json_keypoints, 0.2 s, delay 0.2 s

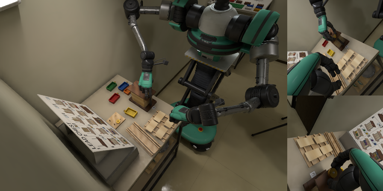R 433 -138 939, 1 1 -100, 84 54 1, 30, tips 15 24 124, 24 69 125, 6 69 125, -10 40 66, -21 39 60. L 527 135 1019, 9 -1 -100, 21 98 0, 13, tips 15 -33 124, 24 -61 125, 7 -61 125, -10 -40 66, -21 -39 60. Base. Camera 862 297 1672, -41 -48 -78, -67 74 -9
{"right": {"points": [431.9, -138.2, 1059.2, 412.5, -150.9, 938.9, 454.4, -124.2, 939.6], "thumb": [15.3, 24.2, 123.9], "index": [23.6, 68.7, 125.2], "middle": [6.4, 69.1, 124.8], "ring": [-9.8, 40.4, 65.8], "little": [-21.4, 38.8, 59.6]}, "left": {"points": [516.5, 137.1, 1138.8, 530.4, 151.6, 1019.3, 523.6, 119.1, 1019.2], "thumb": [14.7, -32.6, 124.2], "index": [23.8, -60.7, 125.0], "middle": [6.5, -60.9, 124.9], "ring": [-9.7, -40.3, 65.9], "little": [-21.3, -39.3, 59.7]}, "base": [0.0, 0.0, 0.000]}

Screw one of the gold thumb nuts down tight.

{"right": {"points": [431.9, -138.2, 1059.2, 417.2, -147.9, 938.9, 449.7, -127.3, 939.5], "thumb": [15.4, 29.4, 124.0], "index": [23.6, 61.3, 125.2], "middle": [6.4, 62.3, 124.8], "ring": [-9.8, 40.7, 65.6], "little": [-21.2, 38.9, 59.4]}, "left": {"thumb": [14.7, -32.6, 123.9], "index": [24.4, -61.4, 125.3], "ring": [-9.7, -40.3, 66.0], "little": [-21.2, -39.4, 59.7]}, "base": [0.1, 0.0, 0.000]}
